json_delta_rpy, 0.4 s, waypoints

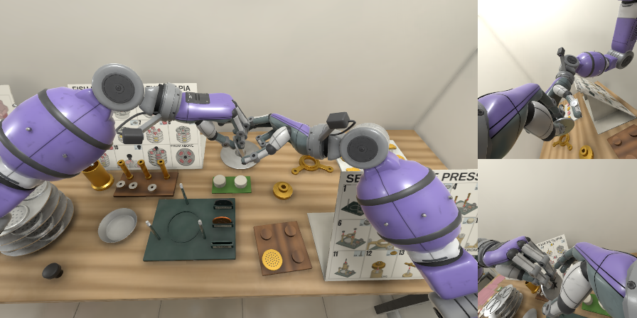R 424 -10 303, -16 89 -42, 98 17 0, 66, tips 15 6 124, 24 87 126, 7 87 125, -10 40 65. L 420 6 315, 7 -42 -90, -16 89 -43, 0, tips 15 -40 124, 24 -53 125, 7 -53 125, -10 -43 56. Base. Head 0 48. Camera 99 0 620, 67 0 -74, 0 -100 0

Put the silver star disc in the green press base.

{"right": {"position": {"x": 7.9, "y": -39.6, "z": 7.9}, "rotation": {"roll": -4.9, "pitch": -2.6, "yaw": 3.1}, "grip": 0.70, "thumb": {"thumb_x": 0.0, "thumb_y": -1.0, "thumb_z": 0.0}, "index": {"index_x": 0.0, "index_y": 1.1, "index_z": 0.0}, "middle": {"middle_x": 0.0, "middle_y": 0.9, "middle_z": 0.2}, "ring": {"ring_x": 0.0, "ring_y": 0.0, "ring_z": 0.5}}, "left": {"position": {"x": -15.5, "y": 6.2, "z": -34.6}, "rotation": {"roll": 3.2, "pitch": 2.5, "yaw": 12.1}, "thumb": {"thumb_x": 1.7, "thumb_y": -17.5, "thumb_z": -7.1}, "index": {"index_x": -2.5, "index_y": 8.7, "index_z": -3.1}, "middle": {"middle_x": -1.4, "middle_y": 9.0, "middle_z": -4.5}, "ring": {"ring_x": 0.0, "ring_y": 0.0, "ring_z": -0.1}}, "head": {"pan": 0.0, "tilt": -0.1}}
